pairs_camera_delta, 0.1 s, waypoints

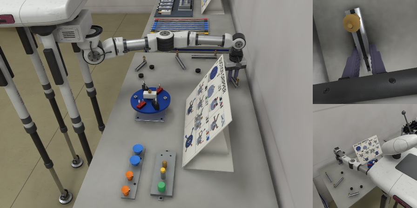R 416 -138 1402, 5 77 64, -99 14 -9, 20. Base. Camera 820, -5 -77 -63

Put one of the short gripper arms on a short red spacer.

position x=-12 y=-33 z=-27 grip=-20 | base forward=+0 left=+0 turn_left=+0.0
